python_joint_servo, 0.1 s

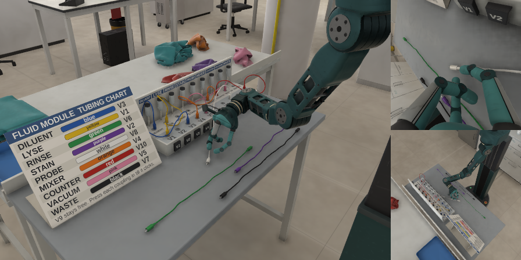R joints 23 21 62 77 -110 79, 462 43 927, 1 64 -76, -1 -76 -64, 27, tips 0 30 106, 16 9 152, -16 9 152. Torso joints 795. Base. Camera -168 782 1625, 59 -60 -54, -72 -69 0
arm.servo_j([0.400, 0.369, 1.079, 1.340, -1.922, 1.374])
arm.gripper.move(0.027)
arm.move_thumb(0.000, 0.030, 0.106)
arm.move_index(0.016, 0.009, 0.152)
arm.move_middle(-0.016, 0.009, 0.152)
torso.move(0.795)
base.move(0.000, 0.000, 0.000)

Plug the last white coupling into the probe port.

arm.servo_j([0.397, 0.365, 1.066, 1.330, -1.911, 1.353])
arm.move_index(0.015, 0.009, 0.152)
arm.move_middle(-0.015, 0.009, 0.152)
